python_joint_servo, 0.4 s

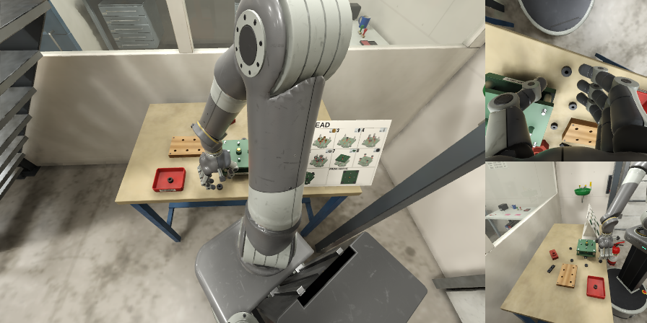R joints 45 12 39 141 -23 35 -75, 386 -45 95, 0 2 -100, 32 95 1, 55, tips 0 -48 176, 30 30 178, 0 31 178, -30 33 178. Torso joints 816. Base. Head -36 55. Camera -2 113 795, 46 -34 -82, -59 -81 0
arm.servo_j([0.790, 0.218, 0.674, 2.465, -0.399, 0.604, -1.313])
arm.gripper.move(0.055)
arm.move_thumb(0.000, -0.048, 0.176)
arm.move_index(0.030, 0.030, 0.178)
arm.move_middle(0.000, 0.031, 0.178)
arm.move_ring(-0.030, 0.033, 0.178)
torso.move(0.816)
base.move(0.000, 0.000, 0.000)
head.move(-0.629, 0.960)

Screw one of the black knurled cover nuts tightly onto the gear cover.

arm.servo_j([0.688, 0.323, 0.571, 2.478, -0.519, 0.483, -1.140])
arm.gripper.move(0.036)
arm.move_thumb(0.000, -0.034, 0.175)
arm.move_index(0.030, 0.027, 0.178)
arm.move_middle(0.000, 0.027, 0.178)
arm.move_ring(-0.030, 0.027, 0.178)
